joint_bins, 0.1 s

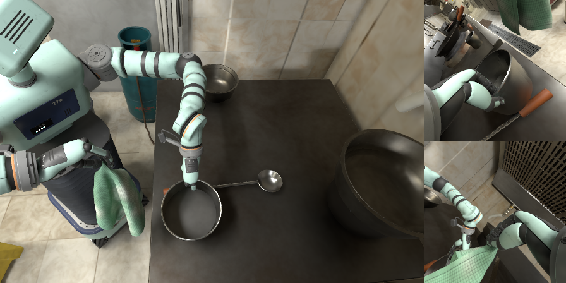R joints 93 52 -23 100 115 -74 23, 540 -30 1172, 22 52 -82, 32 76 57, 0, tips 12 32 105, 18 38 104, 3 42 106. L joints 98 61 -64 91 112 -81 37, 613 136 926, -10 8 -99, -76 64 13, 0, tips 13 -31 104, 17 -41 105, 3 -43 105. Torso joints 133. Camera 845 -116 1613, -33 49 -81, 77 63 7

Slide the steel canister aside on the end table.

128 128 128 128 128 128 128 0 128 128 128 128 128 128 128 128 128 127 122 130 120 123 133 123 0 128 126 126 127 129 127 128 128 128 128
